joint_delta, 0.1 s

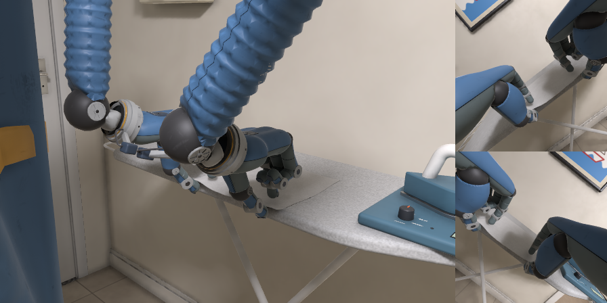R joints 99 -9 39 100 24 74 -42, 691 102 902, 46 0 -89, 88 14 45, 13, tips 27 47 198, 29 102 200, 11 70 120, -18 65 106. L joints 111 7 -2 117 -11 70 -6, 692 293 899, 45 0 -89, -88 14 -45, 12, tips 26 -48 198, 28 -102 200, 11 -70 119, -18 -64 107. Torso joints 382. Camera 31 -410 1246, 70 66 -29, 69 -73 1

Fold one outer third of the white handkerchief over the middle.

R503502500501501498499496t500502500i500496500m500500500r500500500 L504501499501499497501495t500496500i500504500m500500500r500500500
